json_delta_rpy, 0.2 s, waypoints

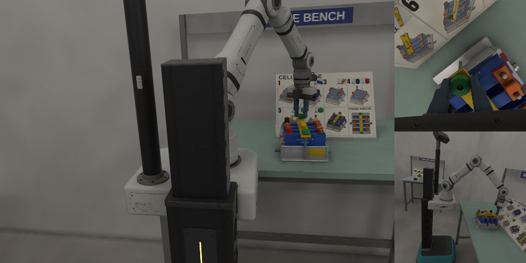R 556 -298 126, 0 0 -100, -55 -83 0, 29. Base. Camera -898 -154 532, 93 20 -31, 19 -98 -6

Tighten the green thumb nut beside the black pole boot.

{"arm": {"position": {"x": 0.1, "y": 0.0, "z": 0.9}, "rotation": {"roll": 0.0, "pitch": 0.0, "yaw": -29.8}, "grip": 0.00}, "base": {"forward": 0.1, "left": 0.0, "turn_left": 0.0}}
